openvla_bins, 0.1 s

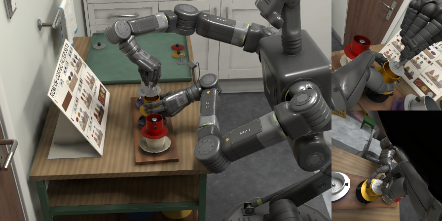R -53 -98 1766, 3 83 56, 97 12 -22, 5, tips 15 32 124, 16 59 125, 6 45 63, -11 42 56, -22 42 51. L -49 -26 1807, -78 11 61, 49 -49 72, 55, tips 15 -11 125, 24 -80 126, 6 -80 125, -10 -40 65, -21 -40 59. Base. Camera 1099, -2 -83 -56

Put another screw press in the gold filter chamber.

128 131 128 127 128 128 0 128 128 128 128 128 128 128 128 128 128 128 128 128 128 128 128 128 128 128 128 128 135 128 128 128 128 128 128 128 128 128 128 128 128 128 128 128 128 128 128
